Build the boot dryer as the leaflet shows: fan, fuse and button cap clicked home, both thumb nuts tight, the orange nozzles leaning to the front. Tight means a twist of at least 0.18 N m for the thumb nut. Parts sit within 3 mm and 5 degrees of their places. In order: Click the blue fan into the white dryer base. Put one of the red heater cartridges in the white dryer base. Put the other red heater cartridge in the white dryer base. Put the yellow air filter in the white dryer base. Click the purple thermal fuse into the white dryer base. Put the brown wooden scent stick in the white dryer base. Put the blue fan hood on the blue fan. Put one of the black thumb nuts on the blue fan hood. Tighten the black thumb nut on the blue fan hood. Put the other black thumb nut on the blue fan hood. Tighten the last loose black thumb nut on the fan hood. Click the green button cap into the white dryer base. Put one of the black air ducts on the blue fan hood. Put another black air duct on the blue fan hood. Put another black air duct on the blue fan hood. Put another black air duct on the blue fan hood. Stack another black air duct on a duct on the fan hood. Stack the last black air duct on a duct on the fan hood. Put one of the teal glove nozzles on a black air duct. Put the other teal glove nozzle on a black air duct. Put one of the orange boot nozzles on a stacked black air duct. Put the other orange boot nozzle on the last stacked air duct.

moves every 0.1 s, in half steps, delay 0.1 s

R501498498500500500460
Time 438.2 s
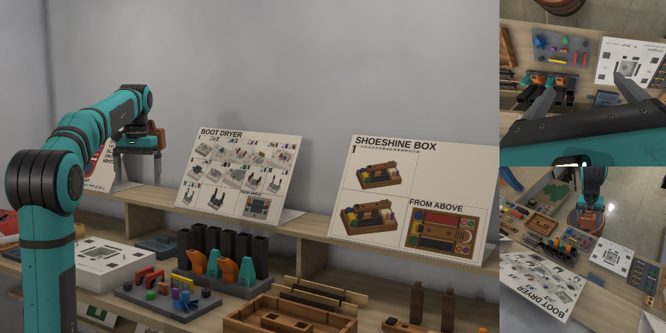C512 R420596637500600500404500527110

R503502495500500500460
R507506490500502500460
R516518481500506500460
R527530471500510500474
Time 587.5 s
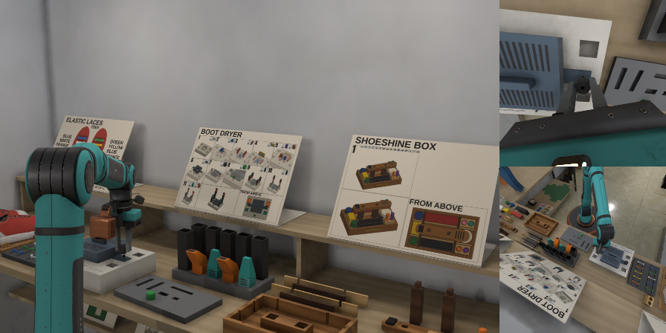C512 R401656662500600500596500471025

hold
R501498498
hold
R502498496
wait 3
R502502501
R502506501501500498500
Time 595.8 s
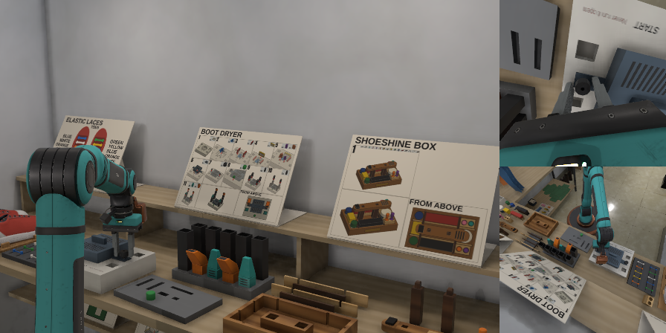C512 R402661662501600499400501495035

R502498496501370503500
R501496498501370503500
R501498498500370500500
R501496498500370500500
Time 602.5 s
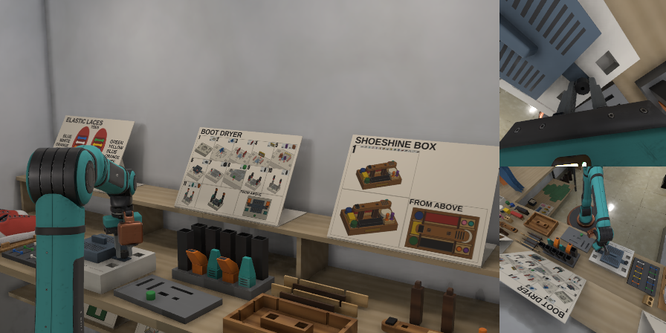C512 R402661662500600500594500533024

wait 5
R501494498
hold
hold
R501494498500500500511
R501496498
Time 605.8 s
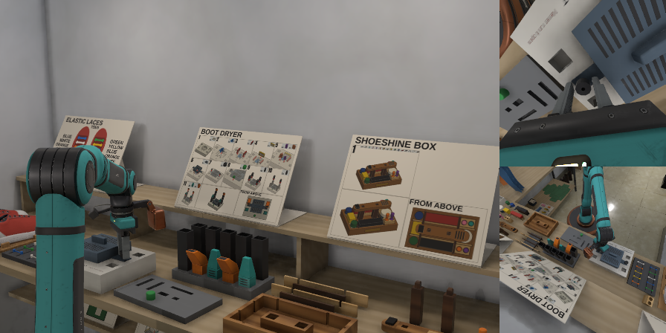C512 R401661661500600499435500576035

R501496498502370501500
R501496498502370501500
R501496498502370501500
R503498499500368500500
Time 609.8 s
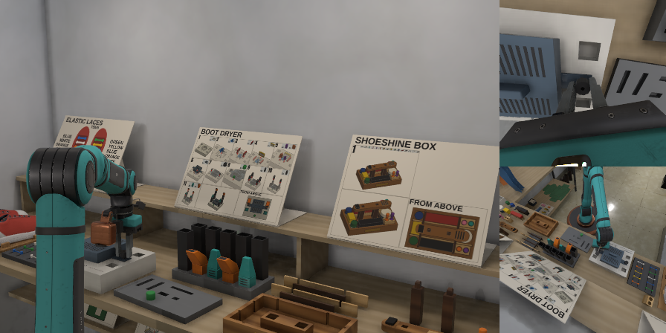C512 R402661662500600500594500466025

R502498496500602500500
R502498496500618500497
R502496496500622500500
R502496496500624500500
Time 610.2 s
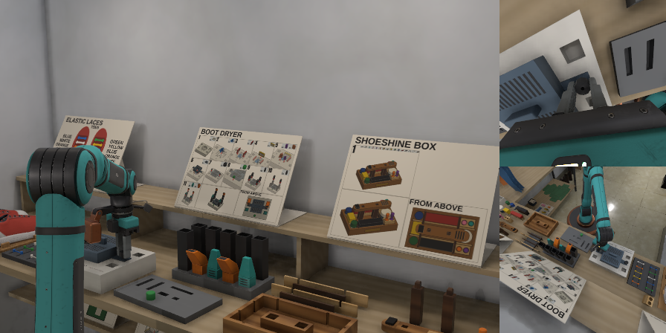C512 R401661662500600500557500418025

R502496496500624500497
R502496496500624500500
R502496496500624500500
R502496496500624500497
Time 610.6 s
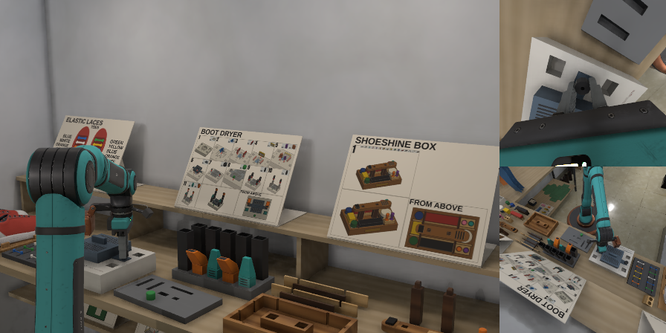C512 R401661662499600500485500401025

R502496496498624499500
R502496496498622499500
R502496496498622499500
R502496496501622498497
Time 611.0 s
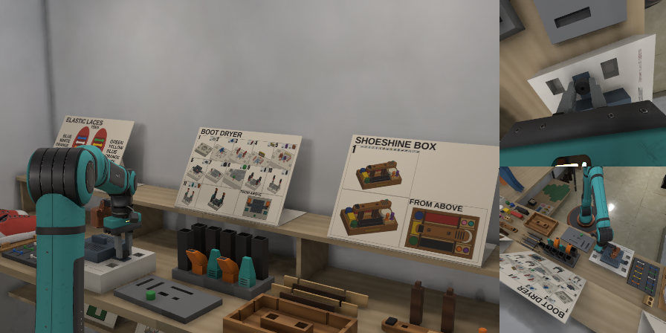C512 R402661662500600500416499446024

R502496496501624498497
R502496496501624498497
R502496496500624500500
R502496496500622500500
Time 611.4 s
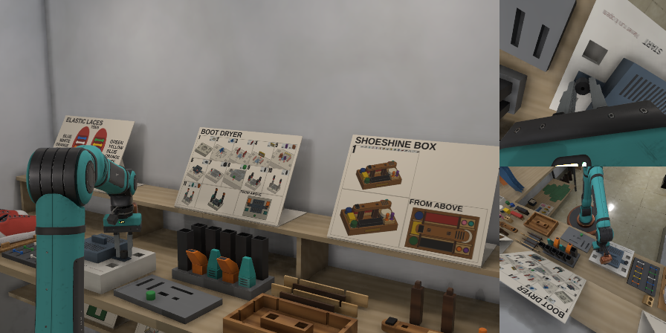C512 R402661662500600500402500518024

R500496496498622499497
R500496496498622499500
R500496496498624499500
R500496496500624500500
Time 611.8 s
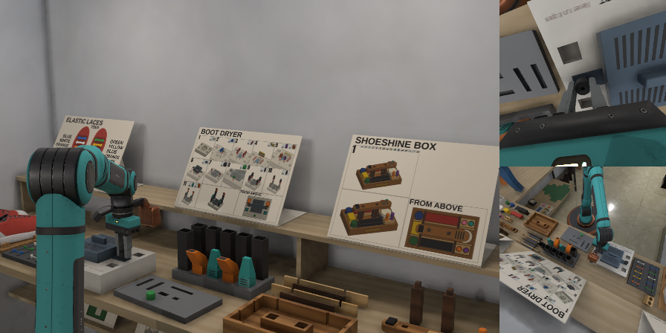C512 R402661662500600500433500575024

R502496496500624500500
R502496496498622499500
R502496496498622499500
R500496496498622499500
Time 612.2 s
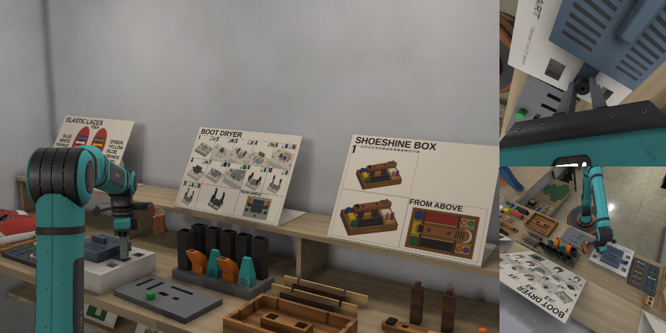C512 R402661662500600500503500600024

R500496496498622499500
R500496496498622499500
R500496496498620499500
R502496496500602500500
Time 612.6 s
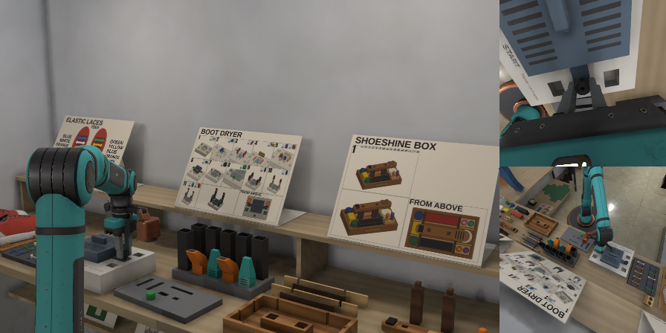C512 R402661662500600500570500571024

R502496496500578500500
R502496496500546500500
hold
hold
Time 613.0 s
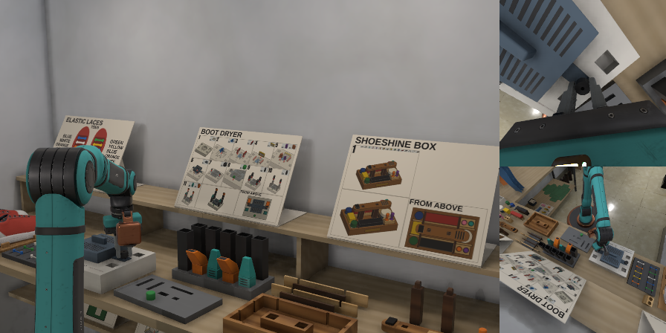C512 R402661662500600500594500533024

hold
R502496496499498502511
hold
hold
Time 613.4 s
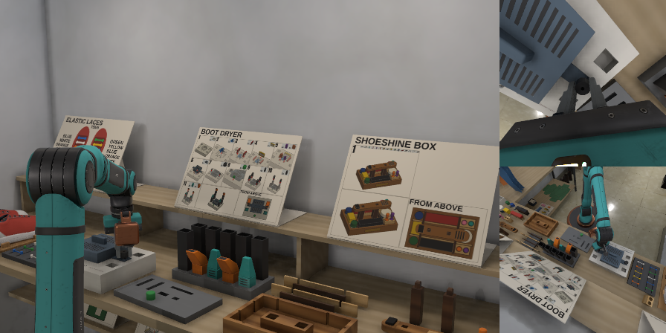C512 R402661661499600500595501533035

hold
hold
hold
R499498497501478498500
R499498497500454500500
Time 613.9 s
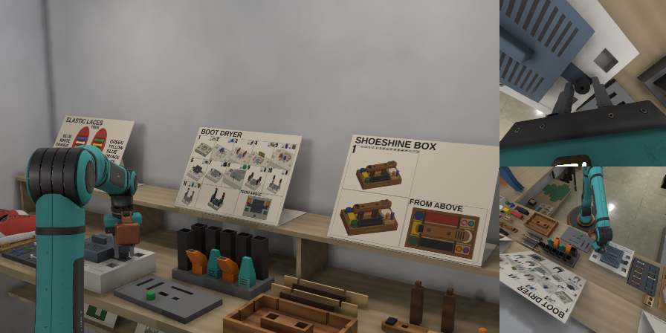C512 R402661661499600500594501533035

R499498497500420500500
R501498498500396500500
R501498498500380500500
R501496498500376500500
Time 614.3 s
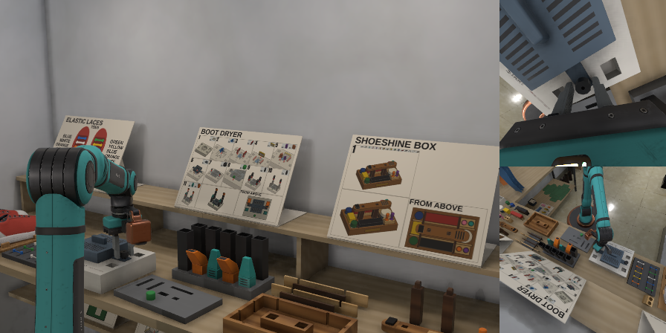C512 R402661661500600499559501580035

R501496498500374500500
R501496498502374501500
R501498498502374501500
R501498498502374501500
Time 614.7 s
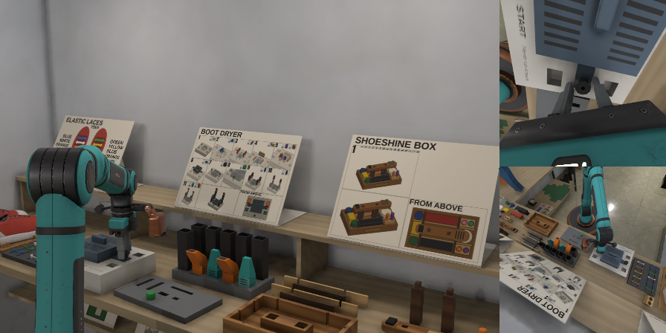C512 R402661662500600499496501600035

R501498498502376501500
R501498498502376501500
R501496498500376500500
R502496496500374500500
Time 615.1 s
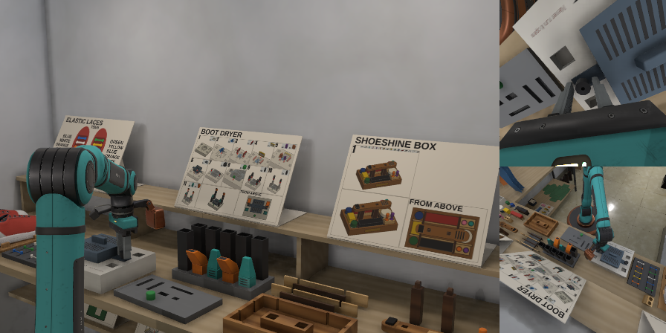C512 R402661662500600499427500569035

R501496498500374500500
R501498498502374501500
R501498498501374503500
R501498498501374503500
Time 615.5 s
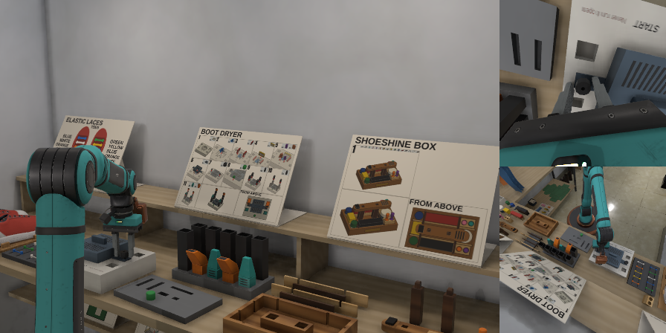C512 R402661662500600500401500488035

R501498498499376502500
R501498498500376500500
R501496498500376500500
R501496498502374501500
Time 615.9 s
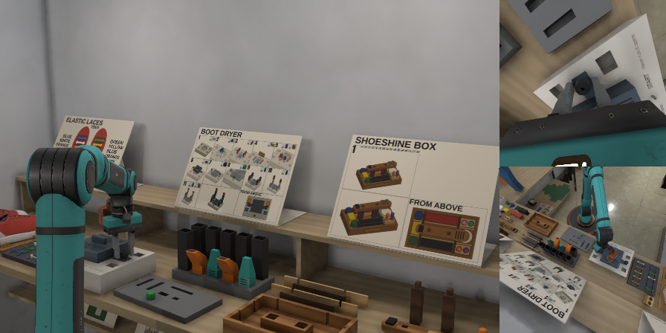C512 R402661662500600500430500429035

R501496498499374502500
R499498497499374502500
R499498497499376502500
R501498498500378500500
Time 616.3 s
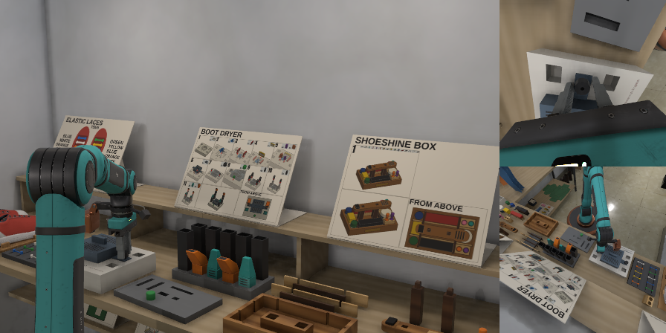C512 R402661662500600500499500400035

R501496498500396500500
R501498498500420500500
R501498498500454500500
hold
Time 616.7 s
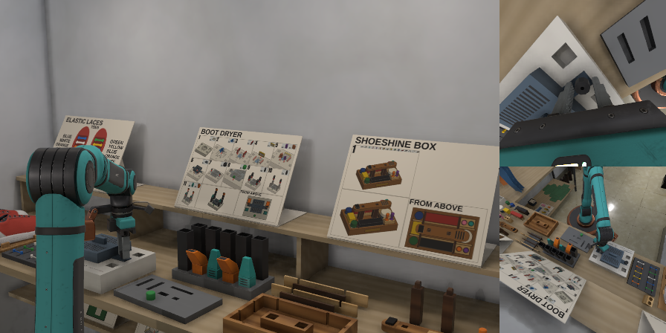C512 R402661662500600500559500419035

R501496498500496500500
hold
hold
R501498498500500500494
hold
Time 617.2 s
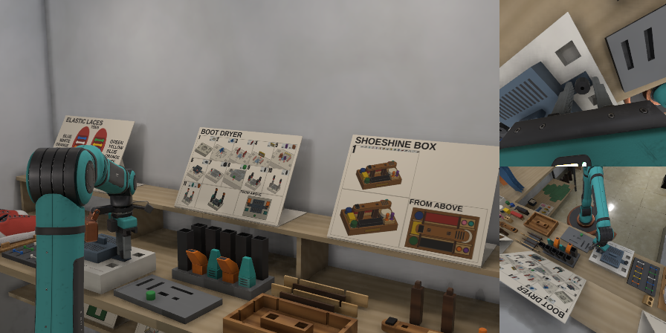C512 R402661662500600500560500420032

R501498498500500500494
hold
R501498498500500500494
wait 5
R501498498500516500500
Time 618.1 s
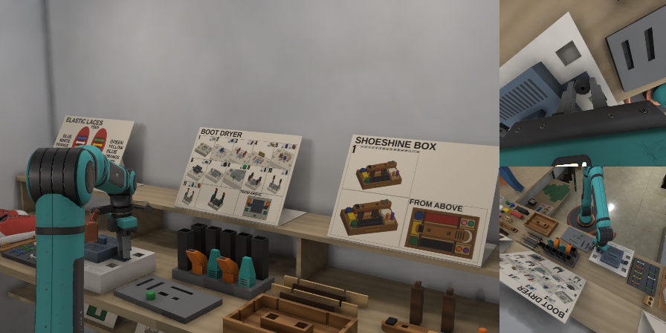C512 R402661662500600500561500420026

R501498498500534500500
R501498498500558500500
R502498496500574500500
R502498496500584500500
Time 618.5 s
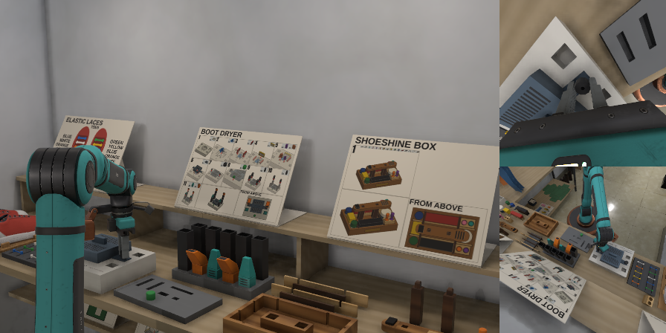C512 R402661662500600500535500406026

R502498496500588500500
R502498496500590500500
R502498496500590500500
R502498496500590500500
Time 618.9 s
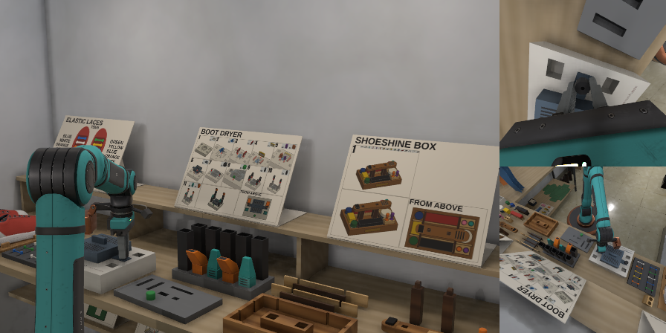C512 R402661662500600500474500403026

R502498496500588500500
R502498496500588500500
R502498496500588500500
R502498496500590500500
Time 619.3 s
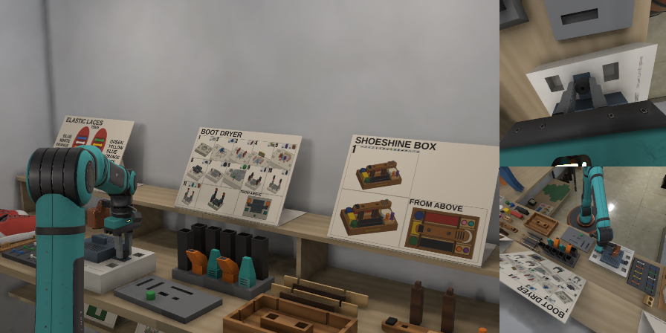C512 R402661662500600500428500431026

R502498496500590500500
R502498496498590499500
R502498496498586499500
R502498496498574499500
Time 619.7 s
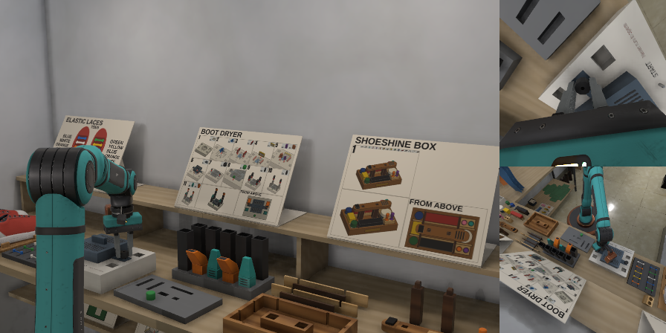C512 R402661662500600500404500472026

R502498496500556500500
R502498496500534500500
hold
hold
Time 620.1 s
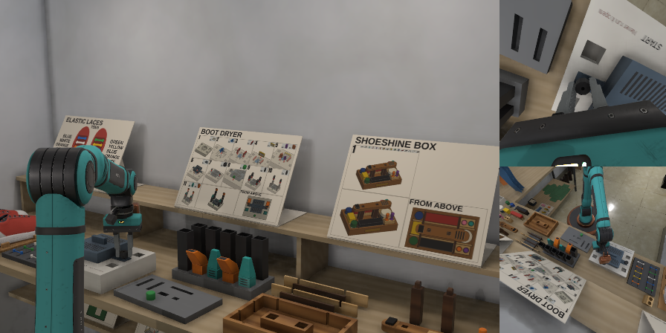C512 R402661662500600500400500498026

hold
R501498498500510500500
R501498498500522500500
R501496498500540500500
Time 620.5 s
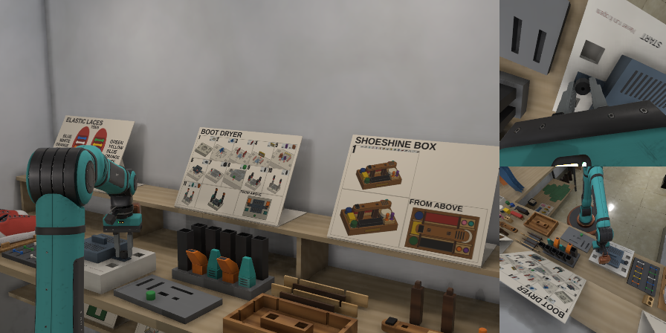C512 R402661662500600500400500503025

R501496498500552500500
R501496498500560500500
R501496498500560500504
R501498498500562500500
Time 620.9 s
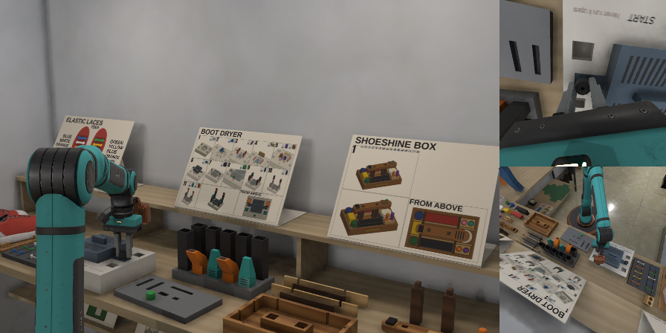C512 R402661662500600500407500536024

R502498496501562498500
R502498496501562498500
R502498496500560500500
R501498498500552500500
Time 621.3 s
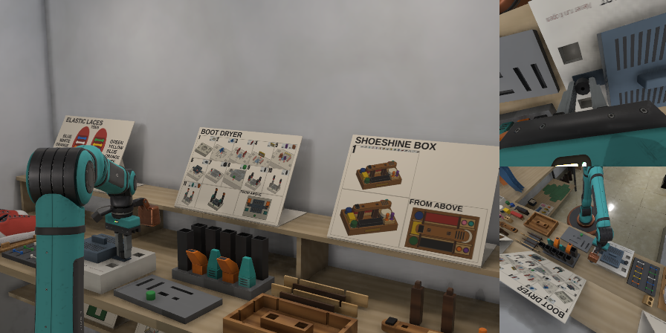C512 R402661662500600500428500570024

R501498498498542499500
R501498498498526499500
hold
hold
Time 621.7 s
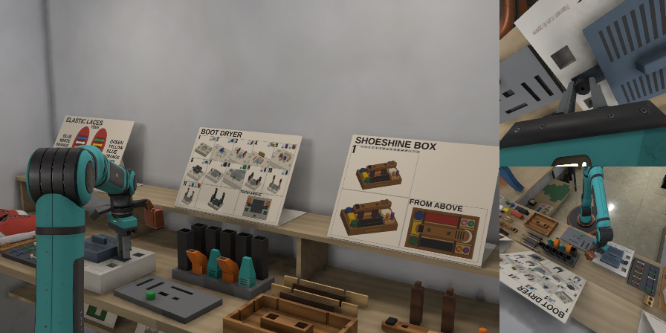C512 R402661662500600499439500579025

hold
R501498498500508500500
R501496498500516500500
R502496496500528500500
R502496496500534500500
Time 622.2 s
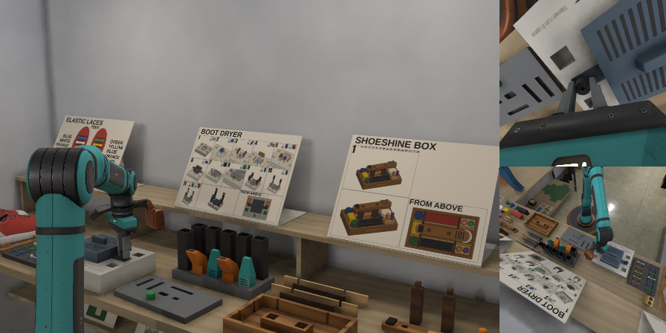C512 R402661662500600499443500582025

R502496496500534500504
R503496499501528498500
hold
hold
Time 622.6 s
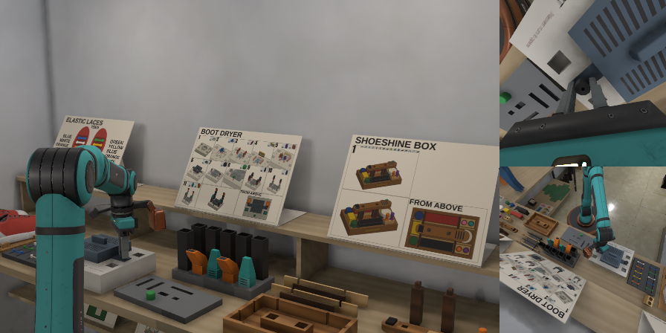C512 R401661662500600500459500591026

hold
R502496496500502500500
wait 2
R502496496500502500515
R502496496500502500510
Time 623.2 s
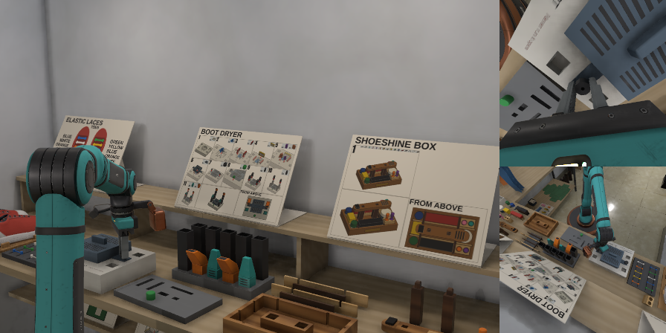C512 R402661662500600500460500592029

hold
R501498498
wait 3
R501490498
R501480498500500500504
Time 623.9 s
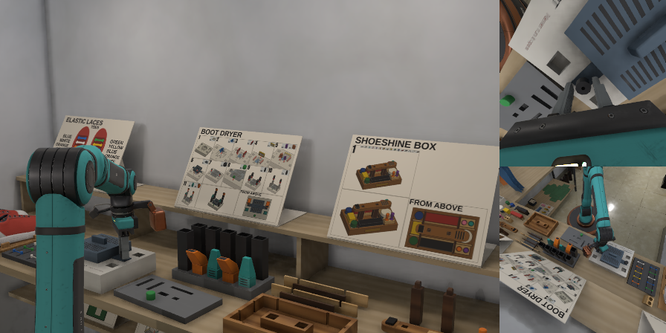C512 R402661661500600500461500592036

R503462493
R509452480500498500500
R525458454500496500500
R543472427500494500500
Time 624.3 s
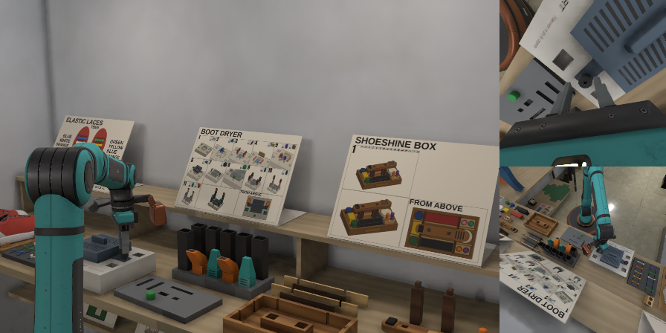C512 R403654659500600500460500592040

R557488405500494500500
R564492395500494500500
R563496393500494500500
R563498393500494500500
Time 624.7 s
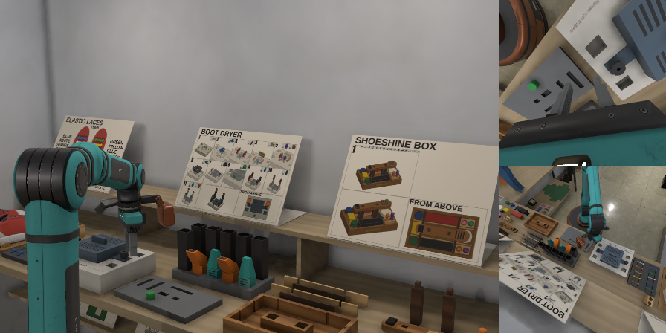C512 R413653642500600500457500590040

R561500392500494500500
R560500393500494500500
R555506400499492497500
R549514413499492497500
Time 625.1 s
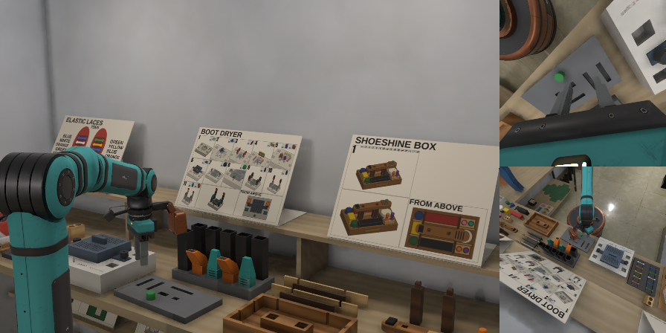C512 R425653621500600500453500588040

R537530434
R527542455
R514554475
R506560487
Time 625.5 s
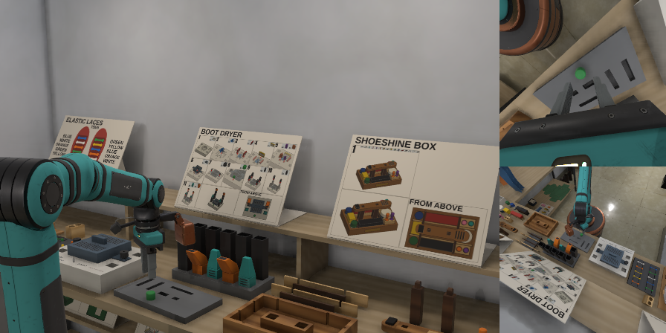C512 R430661614500600500451500587040

R502564496
R501560498
R499548497
R499530497
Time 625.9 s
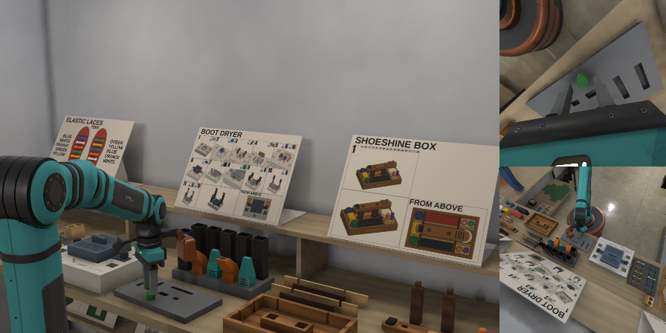C512 R430672613500600500451500587040

R499516497
hold
hold
hold
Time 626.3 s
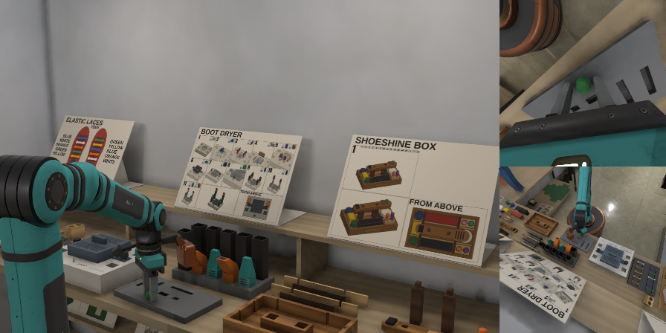C512 R430673613500600500451500587040

R498496499500500500460
hold
hold
R501498498
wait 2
R501490498
